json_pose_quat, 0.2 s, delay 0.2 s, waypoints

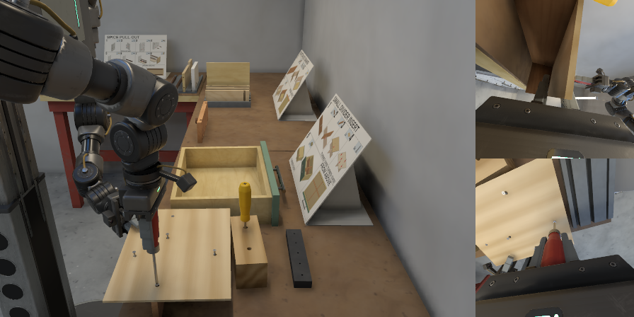R 383 -367 1007, 0 -1 -100, -6 -100 1, 27. L 301 -171 888, 68 -73 0, 0 0 100, 22. Base. Camera 560 -995 1469, -1 91 -42, 100 2 0
{"right": {"position": [0.383, -0.367, 1.007], "rotation": [0.005, 1.000, -0.029, 0.003], "gripper": 0.027}, "left": {"position": [0.301, -0.171, 0.888], "rotation": [0.659, 0.658, 0.257, 0.258], "gripper": 0.022}, "base": [0.000, 0.000, 0.000]}

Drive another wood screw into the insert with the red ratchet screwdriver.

{"right": {"position": [0.385, -0.369, 0.999], "rotation": [0.000, 0.885, 0.466, 0.003], "gripper": 0.000}, "left": {"position": [0.303, -0.173, 0.887], "rotation": [0.659, 0.654, 0.262, 0.262]}}
